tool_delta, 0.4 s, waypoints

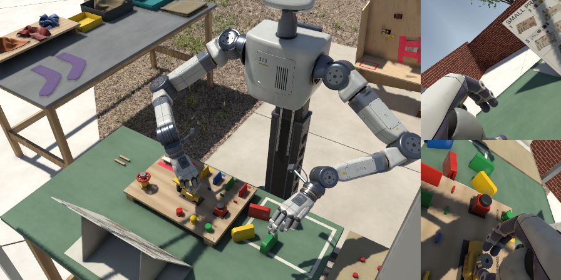R -103 1065 975, -1 100 1, 60 1 -80, 25, tips 14 27 124, 24 66 125, 7 67 126, -10 41 64, -22 40 56. L 186 1005 727, -37 87 -33, 65 50 58, 41, tips 15 -19 124, 24 -75 126, 7 -74 125, -10 -40 66, -22 -39 60. Base. Camera 2013, -2 65 76, 100 3 0

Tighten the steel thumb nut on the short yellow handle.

R499501500499500399499t500500500i500500500m499500499r500499502l501500502 L499500501t500500500r500500500l500500500 B500500500
